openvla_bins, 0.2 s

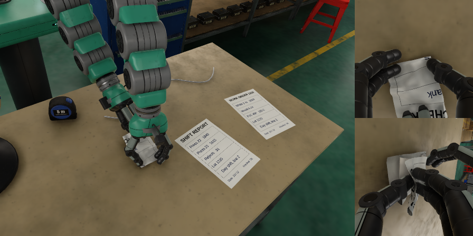R -109 47 746, 47 87 10, 53 -19 -83, 0, tips 0 -7 147, 12 5 147, -12 5 148. L -74 107 711, -4 83 56, -92 19 -33, 34, tips 0 26 145, 12 -25 146, -12 -25 147. Camera 602, 14 -70 -70

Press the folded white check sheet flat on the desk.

126 127 128 128 128 128 0 128 128 128 128 128 128 128 128 128 128 128 128 128 128 128 79 128 128 128 128 128 128 128 128 128
